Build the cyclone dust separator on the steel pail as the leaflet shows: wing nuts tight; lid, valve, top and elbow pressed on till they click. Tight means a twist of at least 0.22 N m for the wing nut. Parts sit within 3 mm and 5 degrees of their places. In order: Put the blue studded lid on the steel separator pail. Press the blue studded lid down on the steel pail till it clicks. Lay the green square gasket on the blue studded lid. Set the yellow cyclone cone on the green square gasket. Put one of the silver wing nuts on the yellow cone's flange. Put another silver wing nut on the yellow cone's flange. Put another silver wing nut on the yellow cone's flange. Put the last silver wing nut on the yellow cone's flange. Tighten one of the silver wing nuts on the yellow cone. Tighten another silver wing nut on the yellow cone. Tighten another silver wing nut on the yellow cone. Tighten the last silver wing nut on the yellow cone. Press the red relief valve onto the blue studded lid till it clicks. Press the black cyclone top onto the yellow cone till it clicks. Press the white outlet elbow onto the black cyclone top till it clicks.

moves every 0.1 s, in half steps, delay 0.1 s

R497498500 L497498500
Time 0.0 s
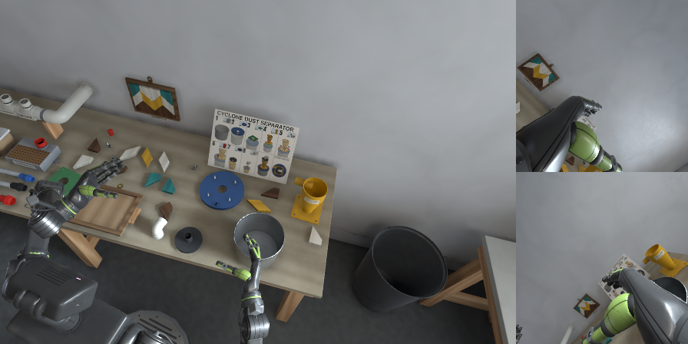C553 R496736347426492567568490573096t515488623i521606624m504606625r487607622l472604602e501808259 L408699383598485514515507401096t515512623i521394624m504394625r487393622l472396602e328752401

R497494500 L497494500
R497482500e500482500 L497482500e500484500
R497464500e500466500 L496466501e500468500
R496450501e503454500 L496452501e500456500
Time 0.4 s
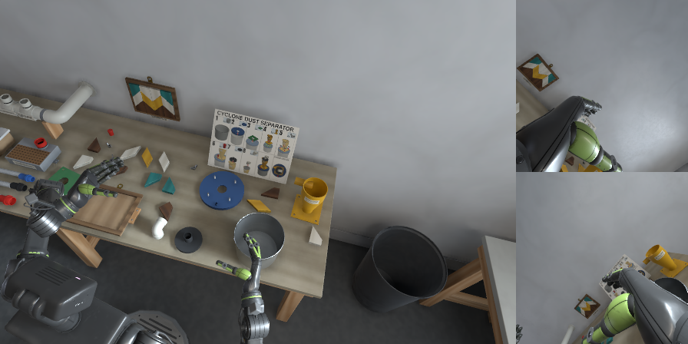C553 R496733347426492567568490573096t515488623i521606624m504606625r487607622l472604602e501806259 L408696383598485514515507401096t515512623i521394624m504394625r487393622l472396602e329750401

R496446501e506450501 L496448501e502452499
R498452501e503454500 L497452500e502454499
R499456498e500458500 L497456500e502458499
R497460500e497462500 L497462500e500462500
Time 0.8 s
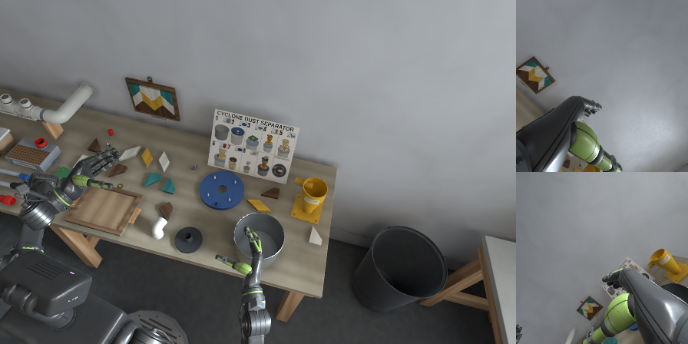C553 R496723347426492567568490573096t515488623i521606624m504606625r487607622l472604602e502796259 L408686383598485514515507401096t515512623i521394624m504394625r487393622l472396602e329741401

R496456501e500458500 L497456500e500458500
R496456501e500460500 L496458501e500458500
R497462500e497464500 L496462501e498462501
R497472500e492474499 L496474498e497470502
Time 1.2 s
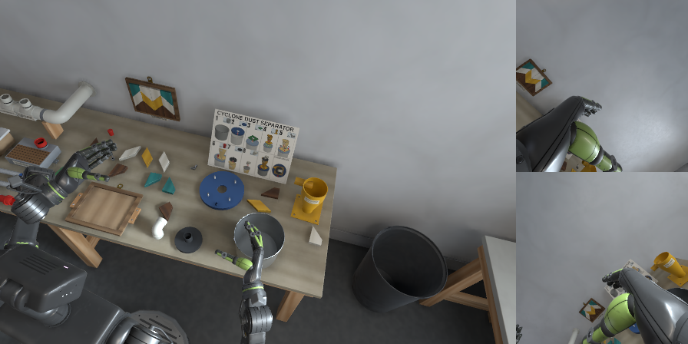C553 R496714347426492567568490573096t515488623i521606624m504606625r487607622l472604602e502787259 L408677383598485514515507401096t515512623i521394624m504394625r487393622l472396602e329732401

hold
hold
L497498500
hold
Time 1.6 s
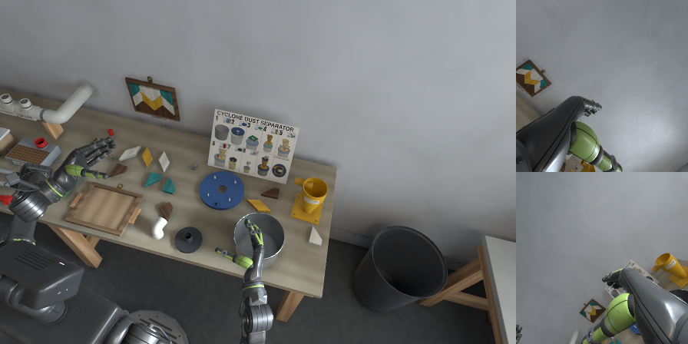C553 R496712347426492567568490573096t515488623i521606624m504606625r487607622l472604602e501784259 L408675383598485514515507401096t515512623i521394624m504394625r487393622l472396602e328728401

hold
R496496498
R494494499501498502500
R492490499502496506500
R486482498503492510500
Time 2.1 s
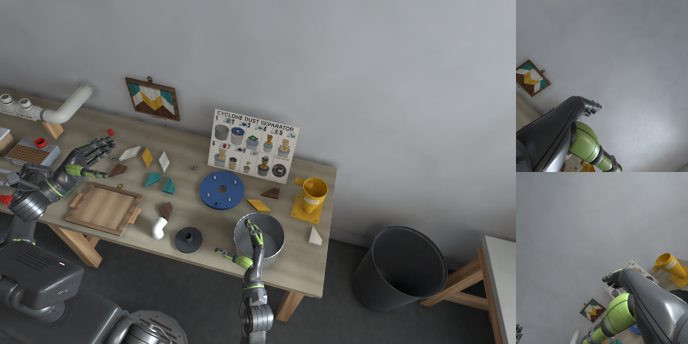C553 R495712347426492567567490573096t515488623i521606624m504606625r487607622l472604602e501783259 L408675383598485514515507401096t515512623i521394624m504394625r487393622l472396602e328728401

R480474498507488515500
R476466496507484522500
R473462495507478528500e508492507
R471454492509474534500e509488508
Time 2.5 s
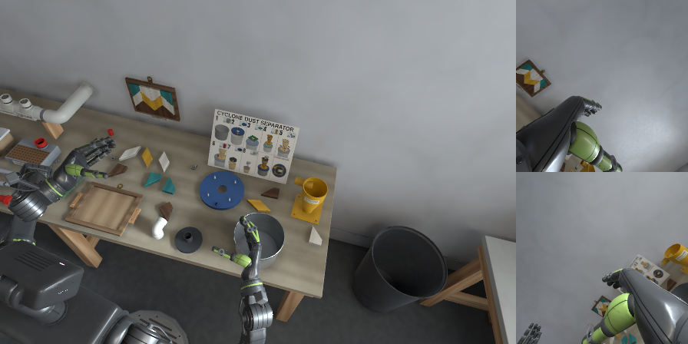C553 R492707346422481560562495578096t515488623i521606624m504606625r487607622l472604602e502783261 L408675383598485514515507401096t515512623i521394624m504394625r487393622l472396602e328728401

R471448489508470539500e509490511
R472442487507464545500e510488515
R476438486507460551500e511488517
R483434485505456555500e512488516
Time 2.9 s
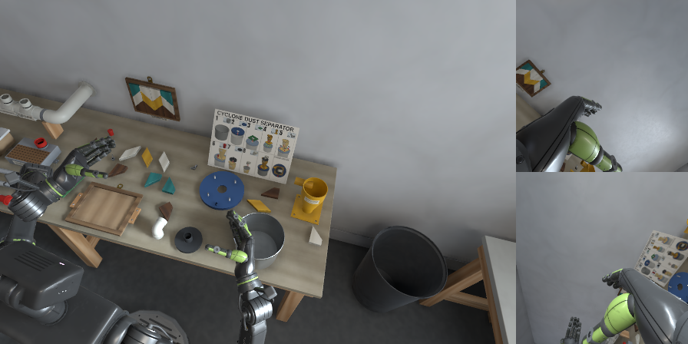C553 R487695344420455540542505590096t515488623i521606624m504606625r487607622l472604602e504780263 L408675383598485514515507401096t515512623i521394624m504394625r487393622l472396602e328728401

R489432483501452560500e512484519
R498432484498448565500e512484519
R506434488493444569500e514482517
R516438495490442571500e514480517
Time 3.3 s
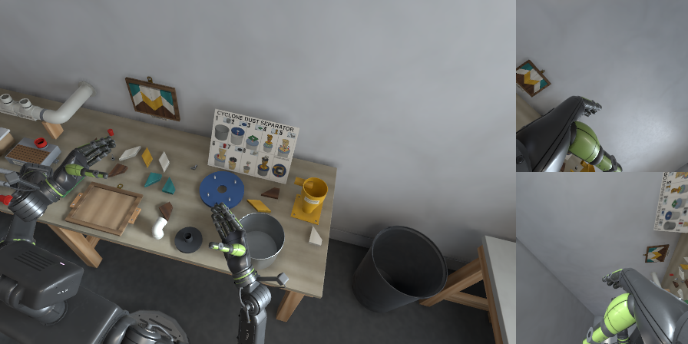C553 R486680340439422513503514599096t515488623i521606624m504606625r487607622l472604602e506777267 L408675383598485514515507401096t515512623i521394624m504394625r487393622l472396602e328728401

R524442501485438575500e512480516
R531450511481434579500e512476516
R537460524476432580500e512476516
R540472535473430582500e511474514
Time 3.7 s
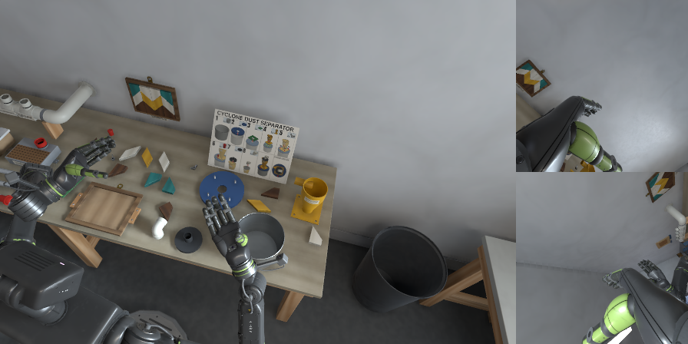C553 R493667340488401506450511586096t515488623i521606624m504606625r487607622l472604602e509772271 L408675383598485514515507401096t515512623i521394624m504394625r487393622l472396602e328728401

R540482545472430583500e511472511
R539494553467430584500
R539502559466432586500
R539508556467436584500
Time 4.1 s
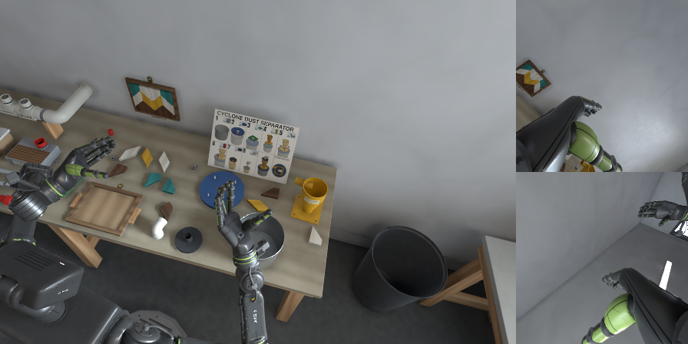C553 R505664351539414535415482549096t515488623i521606624m504606625r487607622l472604602e512766273 L408675383598485514515507401096t515512623i521394624m504394625r487393622l472396602e328728401

R538512552470440585500
R536514546470442585500e508470507
R531514536472444583500e507470502
R524514530475448581500
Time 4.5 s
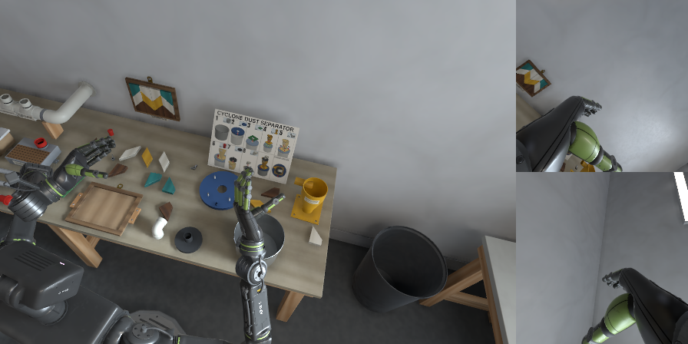C553 R515669365555460573426436521096t515488623i521606624m504606625r487607622l472604602e514759275 L408675383598485514515507401096t515512623i521394624m504394625r487393622l472396602e328728401

R513516526473448579500
R503516520475448578500
R494514512474452577500
R485520510471454576500e503474495
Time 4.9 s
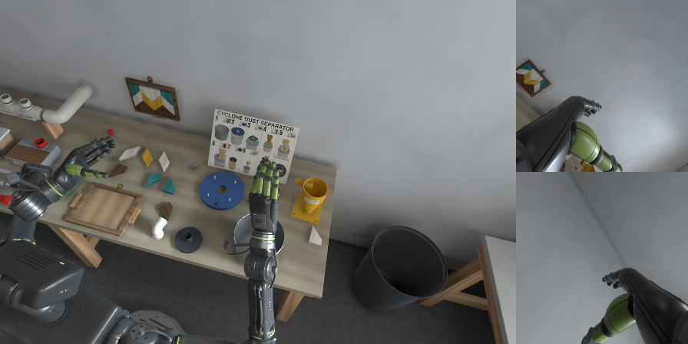C553 R518675372533505594468407516096t515488623i521606624m504606625r487607622l472604602e515753275 L408675383598485514515507401096t515512623i521394624m504394625r487393622l472396602e328728401

R475528504464456574500e503470488
R470542498456460573500e502472486
R465554492449466568500e501474482 L496498498
R468562485445474559500e500478484
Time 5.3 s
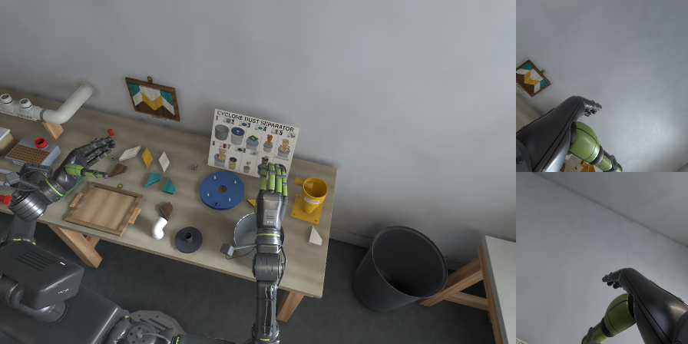C553 R512683373490538592514409539096t515488623i521606624m504606625r487607622l472604602e516747274 L408675383598485514515507401096t515512623i521394624m504394625r487393622l472396602e328728401

R470562478446480550500e500484487
R469558471449484542500e500484480
R471554467451488538500e500486480
R473546463456490535500e499488486
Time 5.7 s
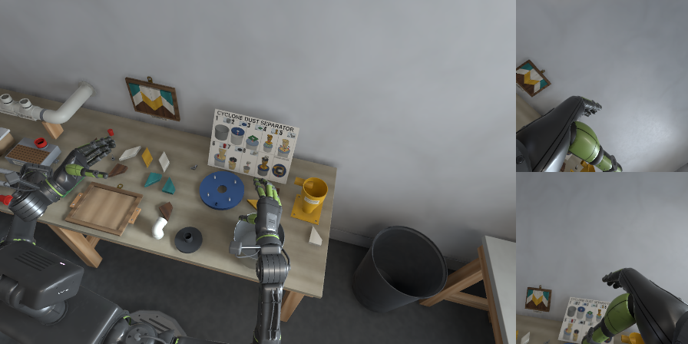C553 R504698368457560568535442574096t515488623i521606624m504606625r487607622l472604602e515743270 L408675383598485514515507401096t515512623i521394624m504394625r487393622l472396602e328728401

R476538463459492529500e500492490
R479532463463494524500e499492493
R481526466468494520500e498492491 Le502500499
R484522470474496518500
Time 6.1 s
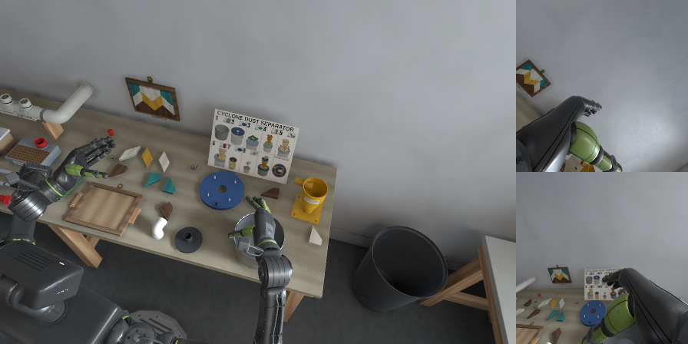C553 R499708359439565545541477588096t515488623i521606624m504606625r487607622l472604602e515741266 L408675383598485514515507401096t515512623i521394624m504394625r487393622l472396602e328728401

R486514473478496515500
R488510479483498511500
R490506485489498506500
R493502491494498502500
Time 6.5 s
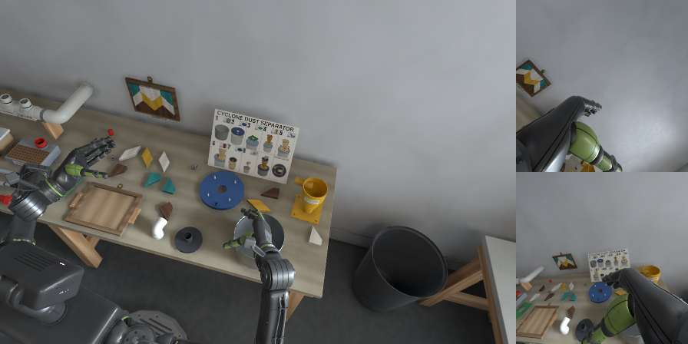C553 R497712353431564533540497591096t515488623i521606624m504606625r487607622l472604602e515740265 L408675383598485514515507401096t515512623i521394624m504394625r487393622l472396602e328728401

hold
hold
R497498500500500500500
hold
hold
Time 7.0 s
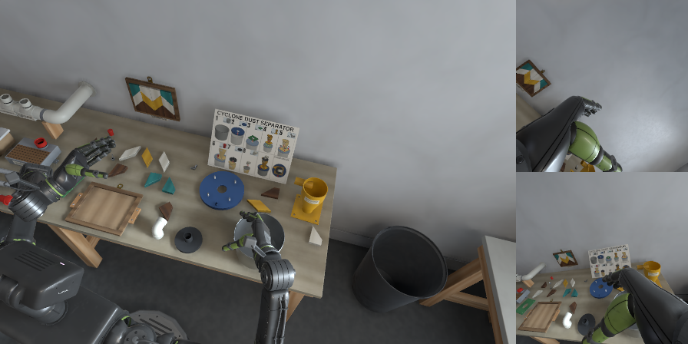C553 R496712352430564530540500592096t515488623i521606624m504606625r487607622l472604602e515740265 L408675383598485514515507401096t515512623i521394624m504394625r487393622l472396602e328728401

hold
R495496497
R493494498
hold
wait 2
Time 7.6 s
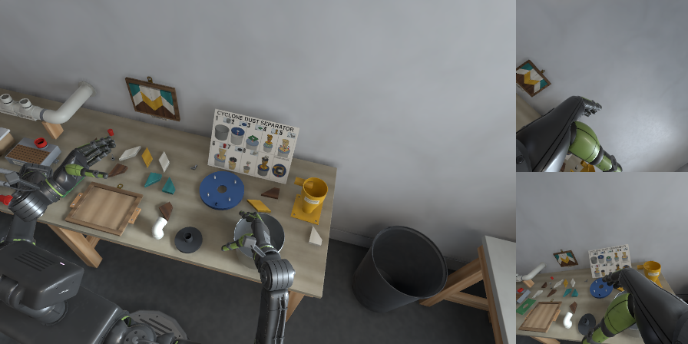C553 R496712351430564530540500592096t515488623i521606624m504606625r487607622l472604602e515740265 L408675383598485514515507401096t515512623i521394624m504394625r487393622l472396602e328728401

B501501503
B506503514
B514507530
B521512546
B527516558
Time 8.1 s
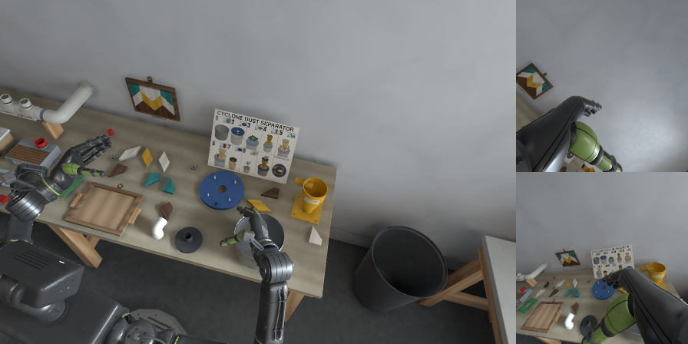C553 R493712358428564528536499593096t515488623i521606624m504606625r487607622l472604602e516740274 L404674385597485518519508402096t515512623i521394624m504394625r487393622l472396602e323728402

B530518567
R495498504 B531518569
B530518568
B527516562
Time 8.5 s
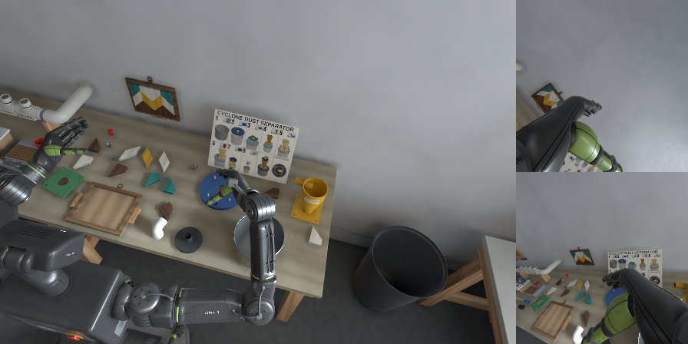C553 R475712394425564513517500598096t515488623i521606624m504606625r487607622l472604602e514740313 L383675405592485536537507408096t515512623i521394624m504394625r487393622l472396602e301728402

B522513551
B516509536
B509505519
hold
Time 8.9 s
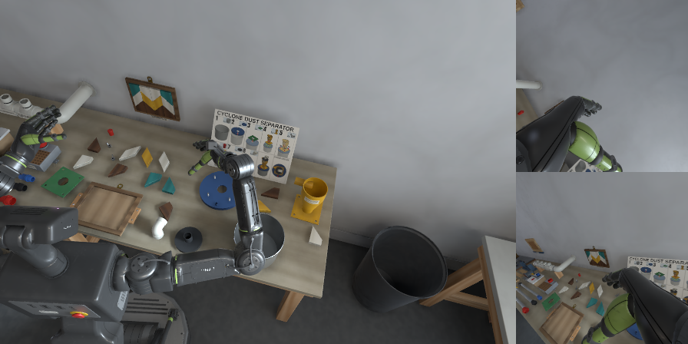C553 R457712418423564501502500600096t515488623i521606624m504606625r487607622l472604602e508740344 L363675414585485550551507414096t515512623i521394624m504394625r487393622l472396602e284727400

hold
hold
hold
hold
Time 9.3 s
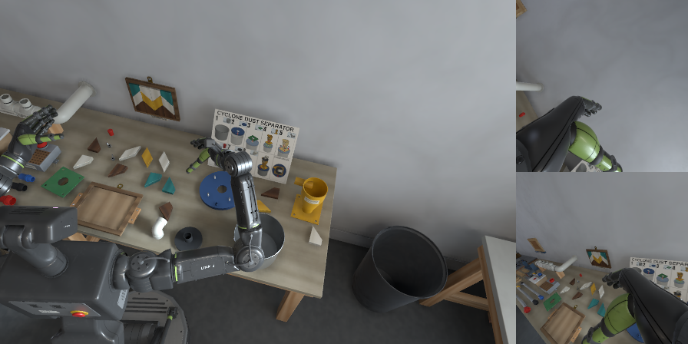C553 R457712418423564501501500600096t515488623i521606624m504606625r487607622l472604602e507740346 L363674413585485551552508415096t515512623i521394624m504394625r487393622l472396602e283727400

hold
hold
hold
hold
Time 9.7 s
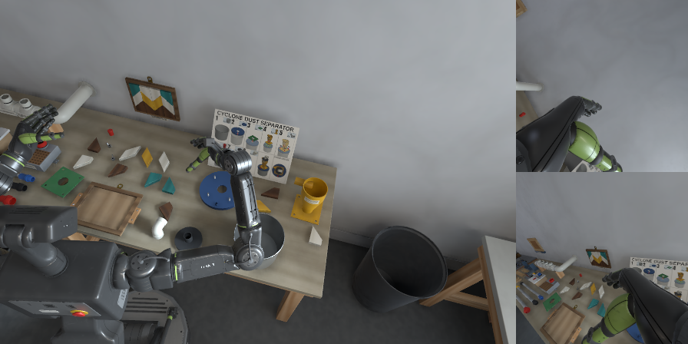C553 R456712419423564501501500600096t515488623i521606624m504606625r487607622l472604602e507740347 L362675415585485551552507415096t515512623i521394624m504394625r487393622l472396602e282728400

hold
R499512508502498496500
R500530520501498492500
R503550533502496486500
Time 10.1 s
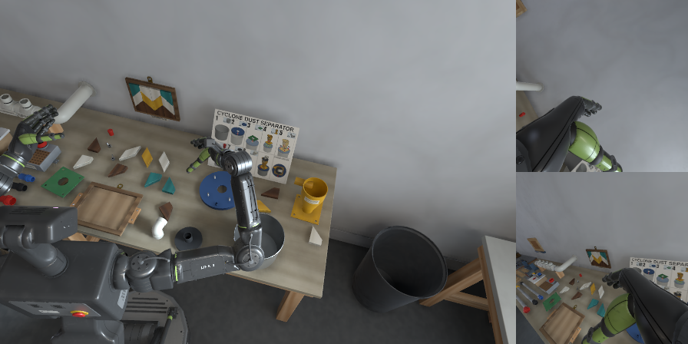C553 R456713420424565501500499600096t515488623i521606624m504606625r487607622l472604602e507740347 L363675414585485551552507415096t515512623i521394624m504394625r487393622l472396602e283728400

R508566542504494482500
R508576549504494479500
R509582554503494478500
R509582554504494476500
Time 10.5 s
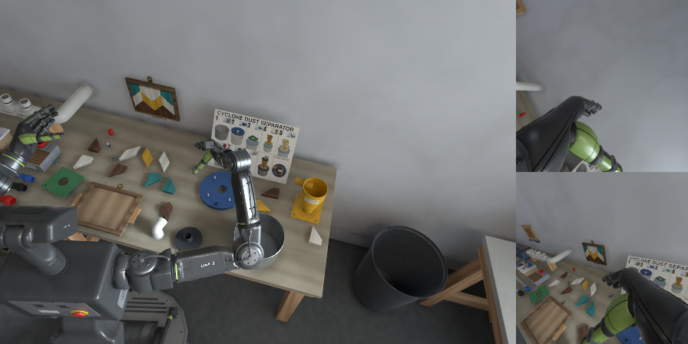C553 R458727429432574499496498600096t515488623i521606624m504606625r487607622l472604602e507743349 L363675414585485551552507415096t515512623i521394624m504394625r487393622l472396602e283728400

R509584554504494476500
R509586554504494476500
R509584554505494478500
R509584554505494478500
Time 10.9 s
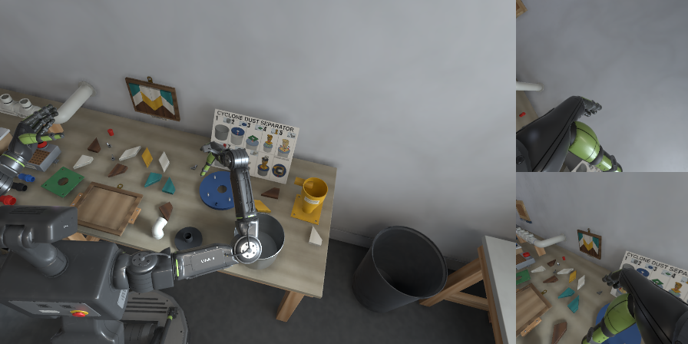C553 R461746441446584498490496599096t515488623i521606624m504606625r487607622l472604602e505747354 L363675414585485551552507415096t515512623i521394624m504394625r487393622l472396602e283728400

R509584554504494476500
R509584554504494476500e485518532
R509584554504494476500
R509584554504494476500
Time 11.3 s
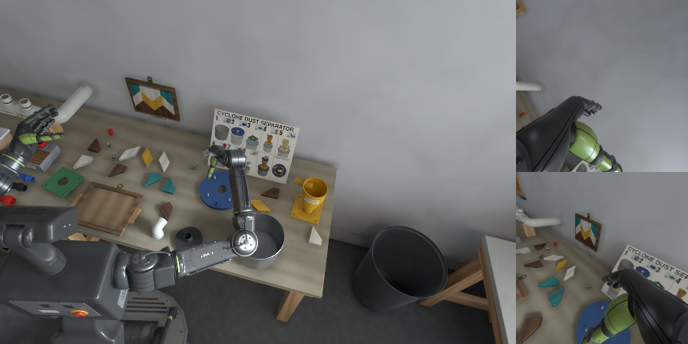C553 R464765453460592498484496599096t515488623i521606624m504606625r487607622l472604602e502752361 L363675414585485551552507415096t515512623i521394624m504394625r487393622l472396602e283728400

R509586554504494476500
R511586553505492478500
R508586552505492478500
R508584552504494476500
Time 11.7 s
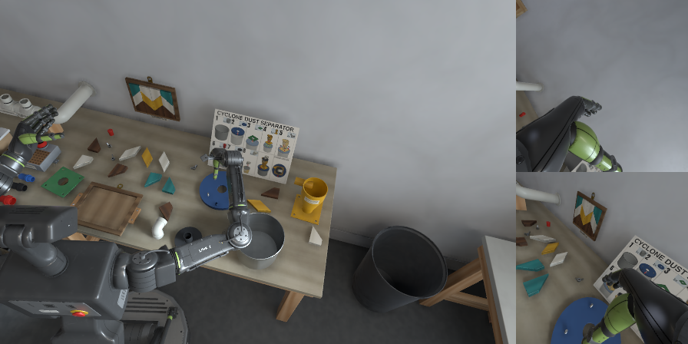C553 R467785465476597499477496597096t515488623i521606624m504606625r487607622l472604602e497757370 L363675414585485551552507415096t515512623i521394624m504394625r487393622l472396602e283728400

R508584552504494476500
R510576548505494478500
R508568542505496481500
R505546529504498486500
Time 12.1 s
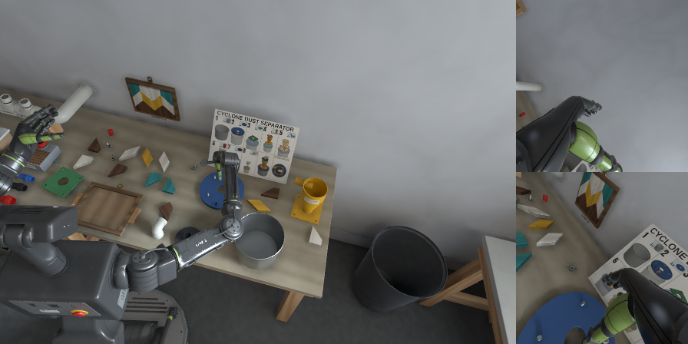C553 R470803476492600500471497596096t515488623i521606624m504606625r487607622l472604602e489763378 L363675414585485551552507415096t515512623i521394624m504394625r487393622l472396602e283728400

R502528516503498490500
R501512507
hold
hold
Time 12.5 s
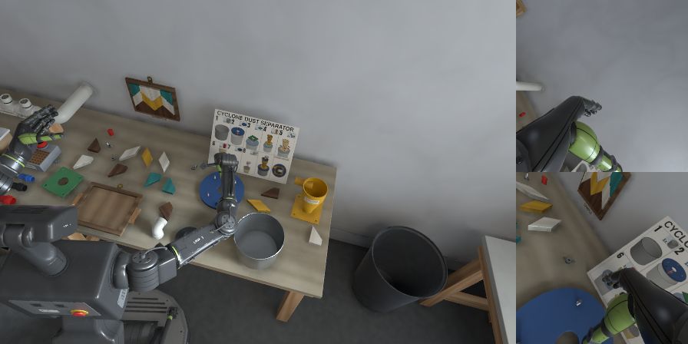C553 R471811481499600502469498595096t515488623i521606624m504606625r487607622l472604602e484765382 L363675414585485551552507415096t515512623i521394624m504394625r487393622l472396602e283727400

hold
hold
R498512497
R495528494
R495544491500498500500e498514494
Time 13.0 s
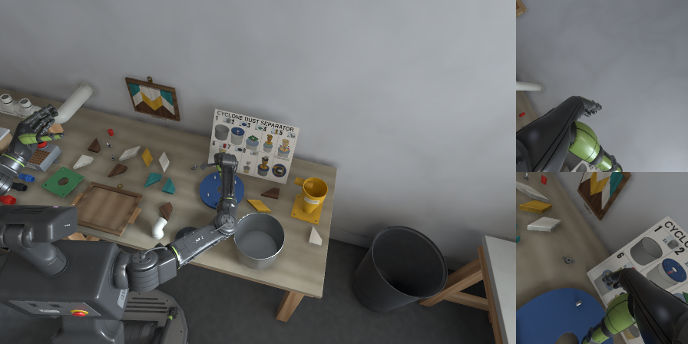C553 R471812481499600502470498595096t515488623i521606624m504606625r487607622l472604602e484766382 L363675414585485551552507415096t515512623i521394624m504394625r487393622l472396602e283728400

R494552489e496516495
R497546492500498500500
R496536495
R498526497
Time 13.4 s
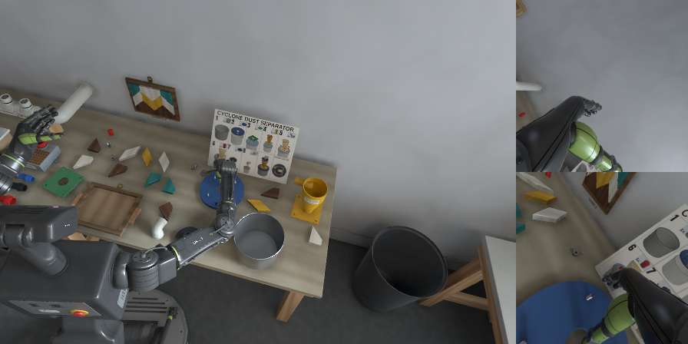C553 R471823480499600502468498595096t515488623i521606624m504606625r487607622l472604602e484769381 L363675414585485551552507415096t515512623i521394624m504394625r487393622l472396602e283727400

R498518497
R496508498
hold
hold
